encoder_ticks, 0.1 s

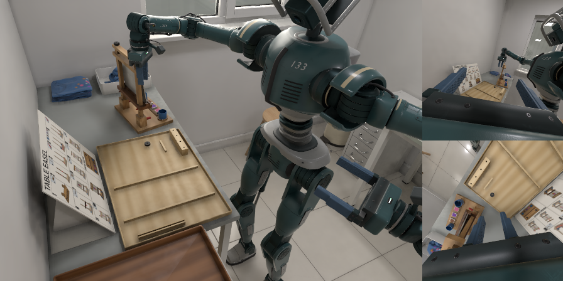R joints 78 72 -64 101 -91 105 70, 428 -399 333, 0 0 -100, 67 75 0, 34. L joints 90 114 -102 107 7 78 -103, 301 380 443, 34 -93 14, -94 -35 0, 110. Torso joints 502. Base. Camera 775 634 876, -43 -66 -61, -86 51 6
2938,2864,1320,3194,1015,3247,2842,34,3070,3349,893,3270,2129,2938,873,110,502,0,0,2048

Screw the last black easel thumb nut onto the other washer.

2909,2872,1310,3205,1003,3211,2745,34,3070,3349,893,3270,2129,2938,873,110,502,0,0,2048
